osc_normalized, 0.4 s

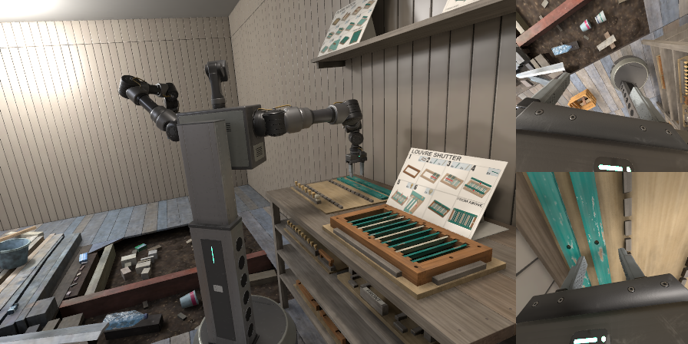R 549 -552 95, 2 1 -100, -65 76 -1, 58. L 336 493 397, 0 0 -100, 0 -100 0, 110. Base. Camera -1145 -688 560, 89 39 -24, 38 -92 -11

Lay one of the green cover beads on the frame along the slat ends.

[0.128, 0.032, -0.207, 0.001, 0.017, -0.052, -0.06, 0.000, 0.000, 0.000, 0.000, 0.000, 0.000, -1.00, 0.000, 0.000, 0.000]
